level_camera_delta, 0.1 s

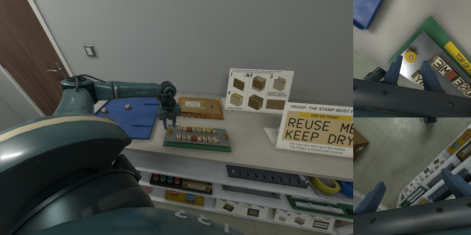R 429 223 -116, 0 100 0, -72 0 70, 110. L -37 426 473, 0 100 1, 92 -1 39, 38. Base. Head 44 38. Camera 1372, 0 61 79, 100 0 0

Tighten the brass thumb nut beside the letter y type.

R500500500 L498502500500498500500 B500500500 E499500
